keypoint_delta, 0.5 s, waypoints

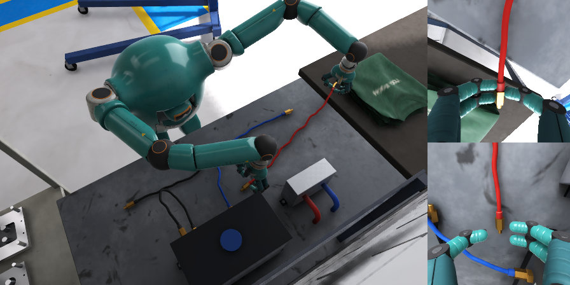R 75 952 409, -15 99 -2, 65 8 -75, 33, tips 0 -26 129, 12 24 130, -12 24 130. L 466 963 833, -1 99 15, -85 -9 52, 10, tips 0 16 129, 12 -10 130, -12 -12 130. Base. Camera 998, -4 86 52, 100 5 0

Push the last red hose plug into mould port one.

R501543500498500505503501498t500500500i500501500m500500500 L500500500508501495492499505t500484490i500514491m500513493 B500500500
